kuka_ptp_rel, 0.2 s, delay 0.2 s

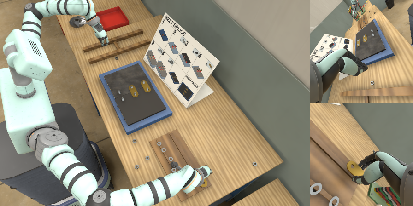R joints 74 95 -69 74 123 -53 5, 586 -544 908, 0 0 -100, 100 6 0, 30, tips 12 17 104, 18 59 106, 3 60 105. L joints 72 96 -42 112 144 -78 -7, 470 269 1004, -1 1 -100, -42 91 1, 0, tips 11 -40 102, 18 -37 104, 3 -41 105. Torso joints 159. Base. Camera 290 -717 1887, 25 50 -83, 90 -44 0

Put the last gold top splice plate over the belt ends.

R: PTP_REL {A1 1.68, A2 2.24, A3 0.33, A4 7.26, A5 -3.94, A6 -0.89, A7 7.80}
R: GRIP(14.8)
